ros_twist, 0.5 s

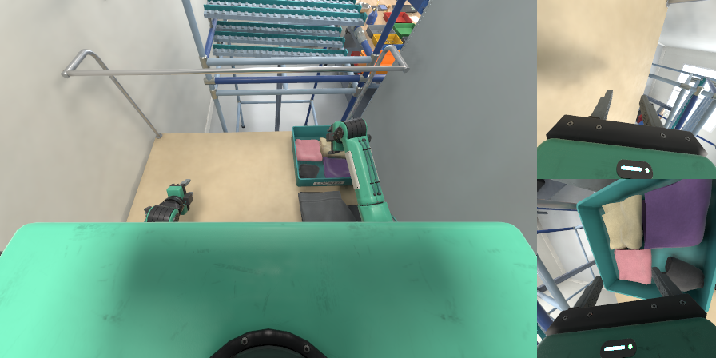R 650 -282 191, 49 1 -87, -87 -1 -49, 90. L 440 339 143, 79 2 -61, 61 1 79, 50. Base. Head 0 62. Camera 117 0 832, 47 0 -88, 0 -100 0

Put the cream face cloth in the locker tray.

right_twist: {linear: {x: -0.004, y: 0.005, z: 0.003}, angular: {x: 0.00, y: 0.00, z: 0.00}}
right_gripper: {position: 0.090}
left_twist: {linear: {x: 0.000, y: 0.001, z: 0.000}, angular: {x: 0.00, y: 0.00, z: 0.00}}
left_gripper: {position: 0.050}
cmd_vel: {linear: {x: 0.000, y: 0.000}, angular: {z: 0.000}}
head: {pan: 0.00, tilt: 0.00}
